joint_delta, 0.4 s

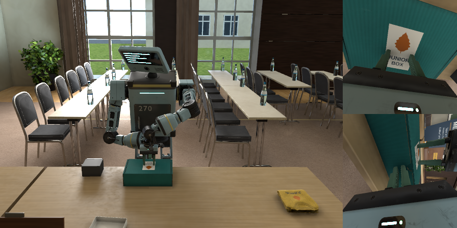R joints 22 15 -78 109 -54 -82 -10, 339 -10 59, 93 0 -38, 38 1 93, 8. L joints 99 6 -113 82 91 -66 76, 447 -8 100, 0 0 -100, -1 -100 0, 50. Torso joints 498. Base. Camera 2158 99 941, -96 2 -29, 2 100 1

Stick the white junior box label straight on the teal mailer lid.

R502500502499502502499501 L501506496539488501532500 B500500500
